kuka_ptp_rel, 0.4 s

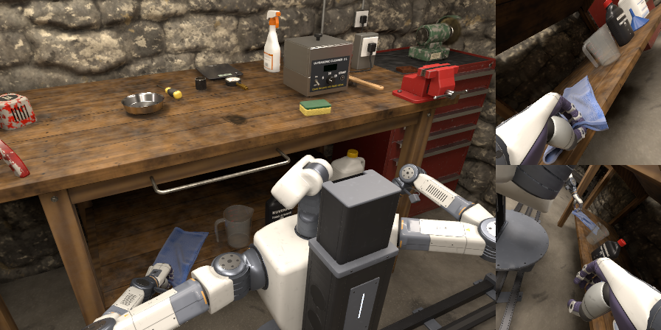R joints 81 137 -71 136 135 -76 -63, 198 -394 621, 0 -2 -100, 50 87 -1, 30, tips 15 24 125, 21 70 126, 4 69 125, -13 70 121, -28 72 109. L joints 88 103 -122 124 140 -8 -74, 406 346 443, 32 -22 -92, -76 51 -39, 1, tips 16 -39 123, 20 -55 125, 4 -55 124, -13 -54 122, -28 -55 110. Torso joints 244. Base. Camera -575 456 1477, 79 -35 -50, -41 -91 -2

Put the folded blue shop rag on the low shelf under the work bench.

R: PTP_REL {A1 0.00, A2 0.02, A3 0.03, A4 0.05, A5 0.00, A6 0.01, A7 0.03}
R: GRIP(30.1)
L: PTP_REL {A1 -29.46, A2 -0.64, A3 33.44, A4 2.89, A5 -27.77, A6 -1.24, A7 35.49}
L: GRIP(0.0)
L: SET_thumb({thumb_x -1.6, thumb_y 9.3, thumb_z 5.0})
L: SET_index({index_x 1.0, index_y -3.8, index_z 1.8})
L: SET_middle({middle_x -0.2, middle_y -1.6, middle_z 1.1})
L: SET_ring({ring_x 0.0, ring_y 1.2, ring_z -0.8})
